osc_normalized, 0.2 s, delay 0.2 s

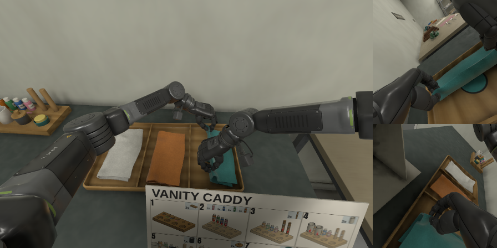R 407 15 68, 3 -15 -99, -22 96 -16, 0, tips 17 42 122, 23 56 125, 6 54 124, -10 43 56, -22 42 51. L 597 58 63, 5 -19 -98, -21 96 -20, 1, tips 17 -41 122, 23 -59 126, 7 -56 125, -10 -43 56, -22 -42 51. Base. Head 14 43. Camera 91 21 592, 68 18 -71, 25 -97 -1

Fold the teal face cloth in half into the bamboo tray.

[-0.007, 0.032, -0.034, -0.026, -0.005, 0.000, 1.00, 0.000, 0.000, 0.000, 0.000, 0.000, 0.000, 0.000, 0.000, 0.000, 0.000, 0.000, 0.000, 0.000, 0.000, 0.000, -0.003, 0.034, -0.030, -0.026, -0.005, -0.001, 0.99, 0.000, 0.000, 0.000, 0.000, 0.000, 0.000, 0.000, 0.000, 0.000, 0.000, 0.000, 0.000, 0.000, 0.000, 0.000, 0.000, 0.000, 0.000, 0.000, 0.000]
